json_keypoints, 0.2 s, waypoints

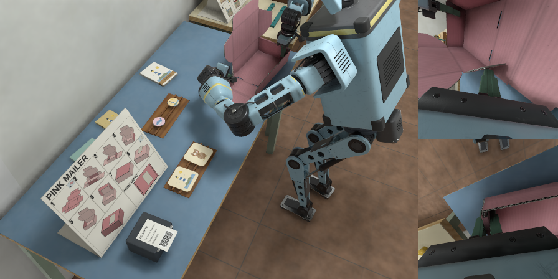R 363 -124 840, 1 0 -100, -2 100 0, 9. L 481 184 850, 1 -82 -58, -1 58 -82, 0. Base. Camera -254 1346 2041, 38 -52 -77, -81 -59 0
{"right": {"points": [361.3, -123.8, 960.2, 362.8, -138.7, 840.2, 362.3, -109.8, 840.1]}, "left": {"points": [479.4, 282.4, 919.3, 481.1, 190.1, 841.9, 481.2, 178.6, 858.3]}, "base": [0.0, 0.0, 0.000]}

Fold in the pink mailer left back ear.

{"right": {"points": [363.5, -124.1, 951.2, 363.5, -136.4, 831.2, 363.2, -111.7, 831.2]}, "left": {"points": [465.5, 274.2, 919.7, 467.4, 181.5, 842.9, 467.8, 170.1, 859.3]}, "base": [-0.1, 0.0, 0.000]}
